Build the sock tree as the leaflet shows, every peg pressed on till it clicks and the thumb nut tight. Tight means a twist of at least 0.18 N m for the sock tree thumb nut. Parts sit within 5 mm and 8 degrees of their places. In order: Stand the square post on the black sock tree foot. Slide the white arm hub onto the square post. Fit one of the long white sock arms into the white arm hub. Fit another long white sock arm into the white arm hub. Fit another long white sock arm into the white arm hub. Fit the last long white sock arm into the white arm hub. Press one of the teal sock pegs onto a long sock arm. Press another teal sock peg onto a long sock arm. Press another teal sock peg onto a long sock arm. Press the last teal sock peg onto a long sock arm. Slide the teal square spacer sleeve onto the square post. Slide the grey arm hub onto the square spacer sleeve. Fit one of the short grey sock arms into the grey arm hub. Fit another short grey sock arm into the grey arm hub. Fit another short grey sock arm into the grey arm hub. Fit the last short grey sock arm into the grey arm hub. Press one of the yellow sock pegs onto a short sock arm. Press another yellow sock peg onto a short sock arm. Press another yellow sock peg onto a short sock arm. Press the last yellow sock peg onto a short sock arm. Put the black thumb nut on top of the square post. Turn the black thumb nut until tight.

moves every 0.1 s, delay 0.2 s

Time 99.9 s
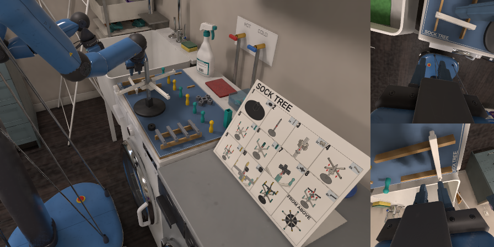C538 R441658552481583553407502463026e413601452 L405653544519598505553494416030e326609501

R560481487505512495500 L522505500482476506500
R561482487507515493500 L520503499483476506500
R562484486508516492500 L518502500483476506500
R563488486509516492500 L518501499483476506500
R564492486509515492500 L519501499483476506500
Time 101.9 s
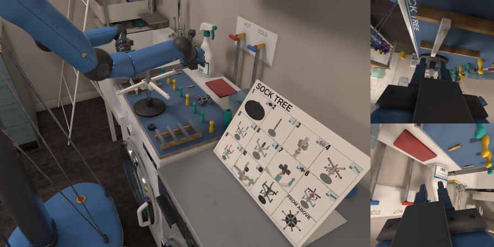C538 R513641536532564570405527518026e432597446 L437664541530571436590500543030e360609526

L501518501500500499470
L500509501
L499502500
hold
hold
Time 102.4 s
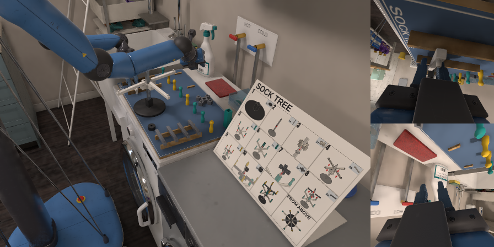C538 R513641536532564570405527518026e432597446 L437673541531570436590500543018e362608528

hold
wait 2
L501485499501499501500
L502468497
L506458489500496501500
L510455480499493502500
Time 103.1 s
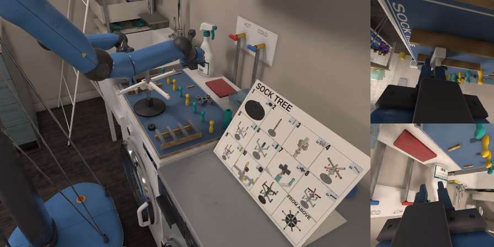C538 R513641536532564570405527518026e432597446 L437670541531571437590500544011e361609527

L514455472499492502500
L517457467500491501500
L517460465500491500500
L516465467500491499500
L514477473501492499500
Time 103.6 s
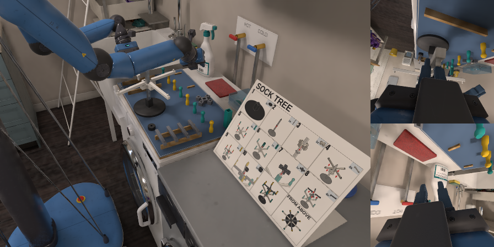C538 R513641536532564570405527518026e432597446 L444647530537573442584502555011e356610520

L511489479501494500500
L506500488501497500500
L502507497
L500507500
L499504500
